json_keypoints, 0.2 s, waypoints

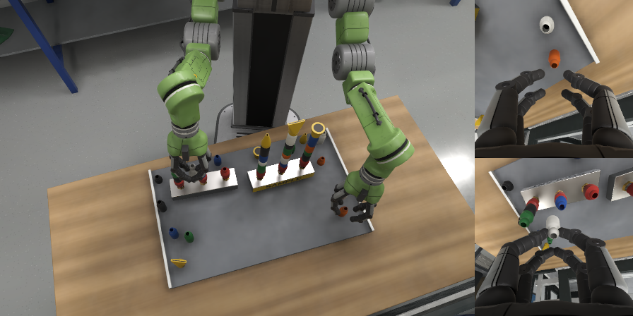R 552 -191 186, 28 2 -96, -9 100 0, 11, tips 18 -14 146, 18 13 146, -18 5 145, -18 -5 146. L 584 234 88, 25 -10 -96, 38 93 0, 28, tips 18 22 146, 18 -22 147, -18 -22 146, -18 21 146. Base. Camera 902 -55 992, -45 -3 -89, -8 100 1
{"right": {"points": [518.8, -193.8, 301.8, 553.2, -206.1, 186.4, 550.6, -175.7, 186.4], "thumb": [18.0, -13.5, 145.9], "index": [18.4, 13.0, 145.9], "middle": [-18.4, 5.4, 145.5], "ring": [-18.4, -5.3, 145.5]}, "left": {"points": [553.8, 246.3, 203.3, 593.5, 256.3, 87.9, 575.2, 211.4, 87.9], "thumb": [18.2, 22.1, 146.4], "index": [18.4, -22.4, 146.8], "middle": [-18.4, -21.8, 146.5], "ring": [-18.4, 21.4, 146.5]}, "base": [0.0, 0.0, 0.000]}

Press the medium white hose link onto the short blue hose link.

{"right": {"points": [503.0, -197.9, 299.3, 537.1, -203.8, 183.9, 534.7, -184.0, 183.9], "thumb": [18.0, 0.4, 140.0], "index": [18.4, -8.0, 135.9], "middle": [-18.4, -14.6, 134.5], "ring": [-18.4, 14.7, 134.5]}, "left": {"points": [554.2, 246.1, 203.1, 593.8, 256.6, 87.7, 575.6, 211.6, 87.6], "thumb": [18.4, 22.7, 146.6], "index": [18.4, -22.5, 147.0], "middle": [-18.4, -21.5, 146.7], "ring": [-18.4, 21.0, 145.9]}, "base": [0.3, 0.0, 0.000]}
